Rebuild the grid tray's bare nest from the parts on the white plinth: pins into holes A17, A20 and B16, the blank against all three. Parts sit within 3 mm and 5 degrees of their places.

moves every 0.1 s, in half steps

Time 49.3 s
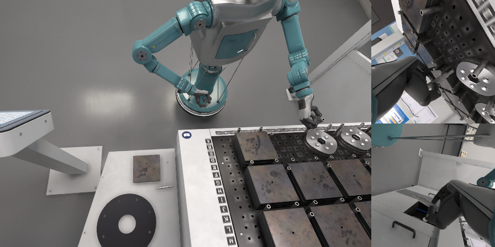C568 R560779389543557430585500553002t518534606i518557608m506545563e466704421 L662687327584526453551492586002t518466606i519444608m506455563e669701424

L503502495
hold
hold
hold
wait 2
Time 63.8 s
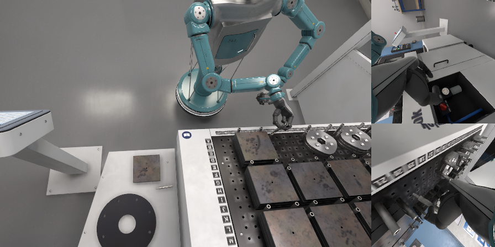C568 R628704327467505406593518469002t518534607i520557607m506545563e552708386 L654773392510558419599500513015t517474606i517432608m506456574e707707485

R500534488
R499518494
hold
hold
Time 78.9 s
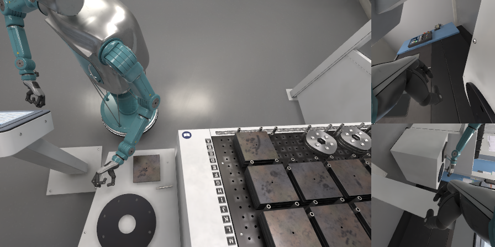C568 R315774374460557428588500452015t517526606i517568607m506544574e301707479 L427776265506530405591537517015t517474606i517433608m506456574e475740375

L576502468510464514500
L575502473512466515500
L576502476512466515500
L575502480512466515500
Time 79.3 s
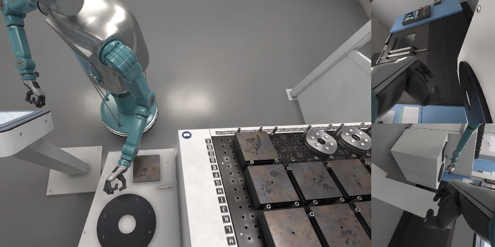C568 R315774374460557428588500452015t517526606i517568607m506544574e301707479 L444777260525539411580544541015t517474606i517433608m506456574e469742377

L576502483513468516500
L574502486516468515500
L573502491516468515500
L573502495516470515500
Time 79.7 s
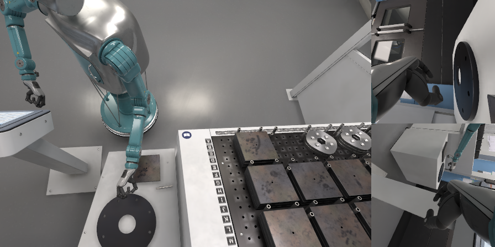C568 R315774374460557428588500452015t517526606i517568607m506544574e301707479 L460778257538551423563546563015t517474606i517433608m506456574e464743378

L572502497518470517500
L568502499520470518500
L565504502520472518500
L563504506520472518500
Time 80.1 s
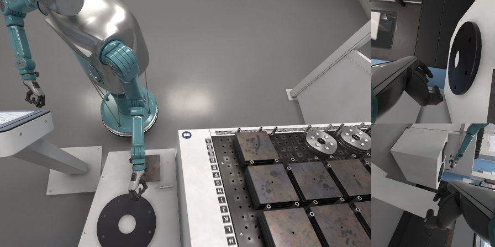C568 R315774374460557428588500452015t517526606i517568607m506544574e301707479 L474779258545566440543543579015t517474606i517433608m506456574e459743376

L562504507521474519500
L558502510521474519500e470498473
L557504511521474519500
L551506514523476520500
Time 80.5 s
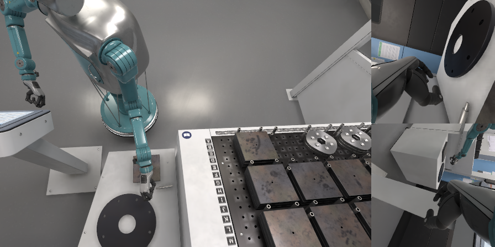C568 R315774374460557428588500452015t517526606i517568607m506544574e301707479 L487781261544580459521535591015t517474606i517433608m506456574e454743371

L549504516523478520500
L547506519523478523500
L545506520523478523500
L542508520523480523500
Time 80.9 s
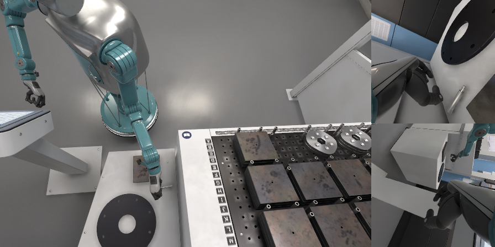C568 R315774374460557428588500452015t517526606i517568607m506544574e301707479 L496782265535591480502521598015t517474606i517433608m506456574e454742364

L539508521522480524500
L536508519521482523500
L530506517517484521500
L522506514515488517500
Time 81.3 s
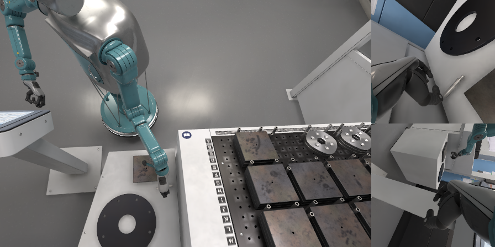C568 R315774374461557428588500452015t517526606i517568607m506544574e301707479 L503784270521598497487506599015t517474606i517433608m506456574e458740358

L515504510511492512500
L508502505506496506500
hold
hold
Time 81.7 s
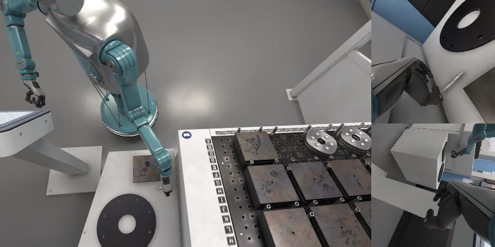C568 R315774374460557428588500452015t517526606i517568607m506544574e301707479 L505785272515599503483500599015t517474606i517433608m506456574e459740356

L500500500500500500500
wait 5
L503500499
hold
hold
hold
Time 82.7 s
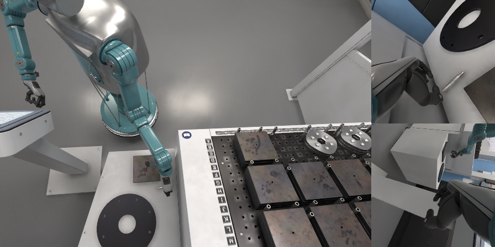C568 R315774374460557428588500452015t517526606i517568607m506544574e301707479 L505785272515599503483500599015t517474606i517433608m506456574e460740356

L500514500498500506500
L498532499498500513500
L498548496498500518500
L496556495497500519500
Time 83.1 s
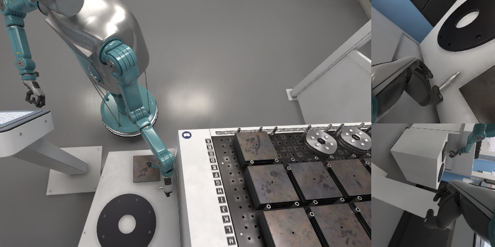C568 R315774374460557428588500452015t517526606i517568607m506544574e301707479 L504792271506600502483499599015t517474606i517433608m506456574e462739355

L497556498497500515500e510496488
L498550499497500508500
L498538499498500503500
L500526500
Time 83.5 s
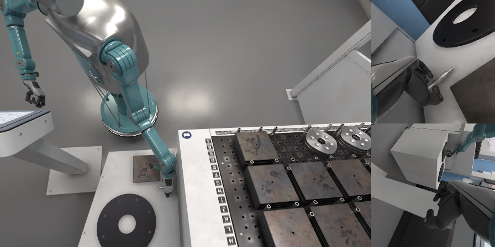C568 R315774374461557428588500452015t517526606i517568607m506544574e301707479 L504802271500600500483500599015t517474606i517433608m506456574e464738353

L500516500
L500510500
L500506500
hold
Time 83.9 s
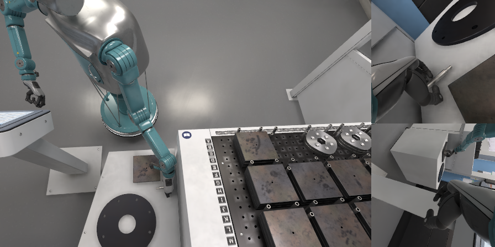C568 R315774374460557428588500452015t517526606i517568607m506544574e301707479 L504804271500600500483500599015t517474606i517433608m506456574e464738353

hold
Lt500498500i500502500
Lt501495500i501505500
hold
Li500504500
L500500500t500498500i500504500
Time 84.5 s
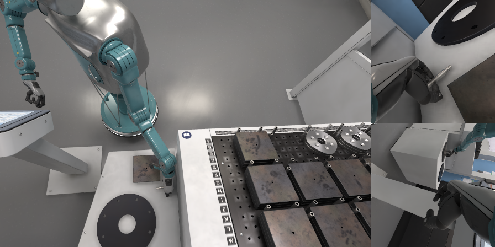C568 R315774374460557428588500452015t517526606i517568607m506544574e301707479 L504804271500600500483500599008t518470606i518437607m506456574e464738353

Lt500498500i500504500
Lt500498500i501504500
Lt500497500i500504500
Lt500497500i500504500
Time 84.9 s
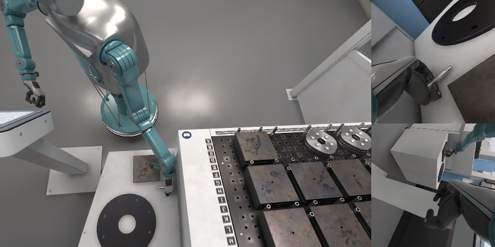C568 R315774374461557428588500452015t517526606i517568607m506544574e301707479 L504804271500600500483500599004t518467606i518441607m506456574e464738353

Lt500499499i500501499
Lt501496497i501504497m500500497
Lt501493496i501507496
Lm500500497
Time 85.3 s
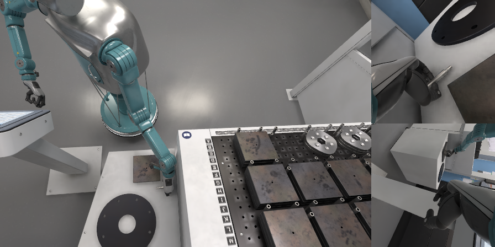C568 R315774374460557428588500452015t517526606i517568607m506544574e301707479 L504804271500600500483500599002t518466605i519442607m506456572e464738353

Lt501492497i502508497m500500497
Lm500500497
Lm500500497
Lt501491496m500500497
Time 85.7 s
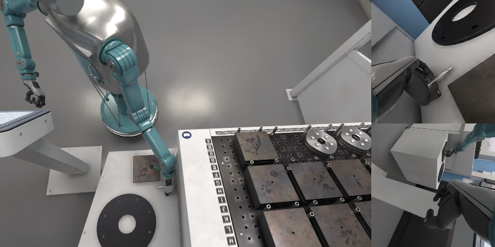C568 R315774374460557428588500452015t517526606i517568607m506544574e301707479 L504804271500600500483500599001t518466606i520443607m506456568e464738353

hold
L500496500i500508496m500500497
L500490500
L500482500t501492496m500500497
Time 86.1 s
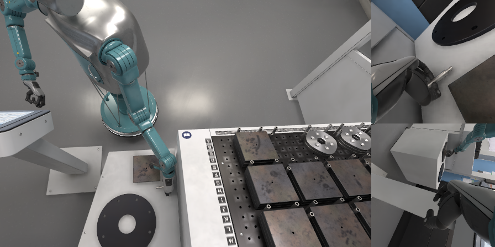C568 R315774374460557428588500452015t517526606i517568607m506544574e301707479 L504803271500600500483500599001t518466606i519443607m506456565e464738353

L500478500
L500472500
L501460498m500499499
L498446499500502500500
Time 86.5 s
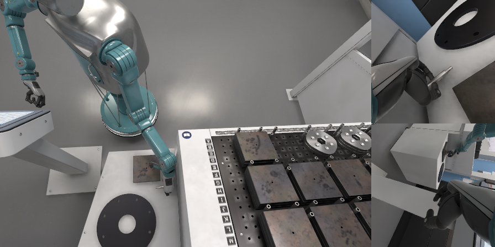C568 R315774374460557428588500452015t517526606i517568607m506544574e301707479 L504797271500600500483500599001t518466606i518443607m506456563e463739354

L490432501497506501500
L477440502492516497500
L466464501487526494500
L457486503486532493500e491510532
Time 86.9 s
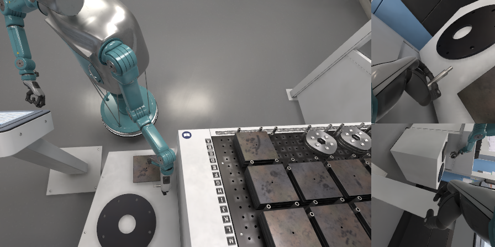C568 R315774374460557428588500452015t517526606i517568607m506544574e301707479 L500786271502600495494505600002t518466606i518443607m506455563e462740358

L452494504484532495500e491510532
L449494505483534493500e494508534
L447494504483534493500
L445494504483534493500
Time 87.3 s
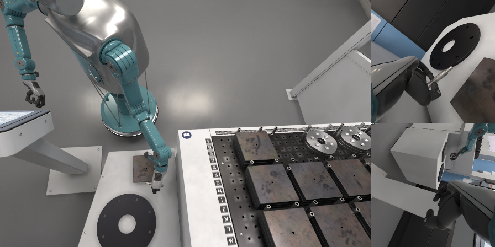C568 R315774374460557428588500452015t517526606i517568607m506544574e301707479 L489784271505598482518517597002t518466606i518443607m506455563e461742365

L445494504483534493500
L442496505484534495500
L441494507484534495500
L440494508483534493500
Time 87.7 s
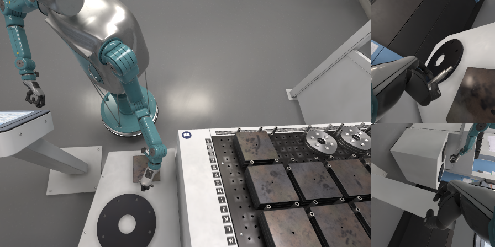C568 R315774374460557428588500452015t517526606i517568607m506544574e301707479 L477783271504595470542526587002t518466606i519443607m506455563e461743371

L440496511483534493500e499502523
L440494511483534493500e498502521
L440494511484534495500e500502519
L439496513484534495500e505500518
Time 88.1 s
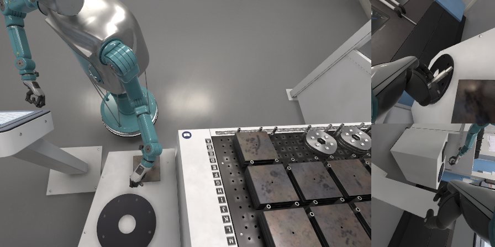C568 R315774374460557428588500452015t517526606i517568607m506544574e301707479 L464782273500591458563533571002t518466606i519443607m506455563e461743376

L438494514483534493500e522498521
L438494514483534493500e542494523
L440494518483534493500e555490519
L441496521484534495500e558488514
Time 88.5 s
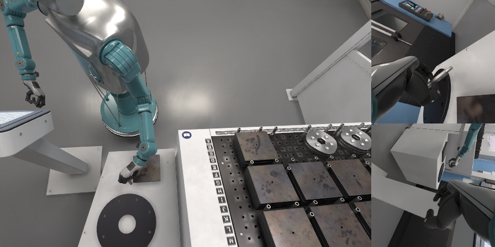C568 R315774374460557428588500452015t517526606i517568607m506544574e301707479 L451780276493585448579536549002t518466606i519443607m506455563e468742380

L441496521484534495500e558486507
L441494521483534493500e558484500
L441494524483534493500e549484494
L443494525484534495500e529490493
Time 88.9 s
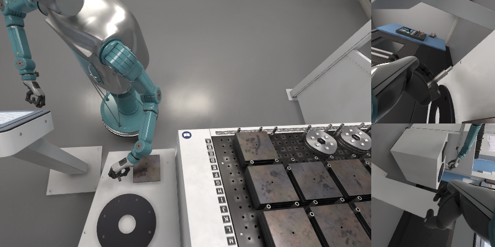C568 R315774374461557428588500452015t517526606i517568607m506544574e301707479 L439779280484579441590536524002t518466606i519443607m506455563e479739381

L443496525486534493500
L445494526484534492500
L445494529483534493500
L445494529484534495500
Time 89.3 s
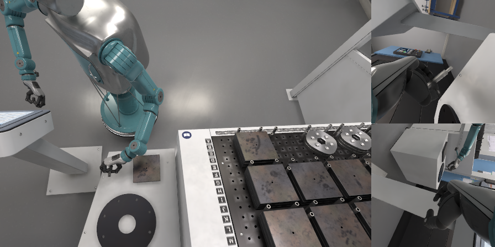C568 R315774374460557428588500452015t517526606i517568607m506544574e301707479 L427778286473573437594533497002t518466606i519443607m506455563e481739380

L448494528484534495500
L450494529483534493500
L451496530483534493500
L450494532484536492500
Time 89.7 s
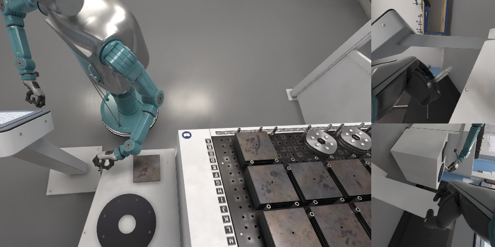C568 R315774374460557428588500452015t517526606i517568607m506544574e301707479 L415777292461567437592526471002t518466606i519443607m506455563e481739378

L451494530484534492500
L453494531484534492500
L455494533484534495500
L458494532484534495500
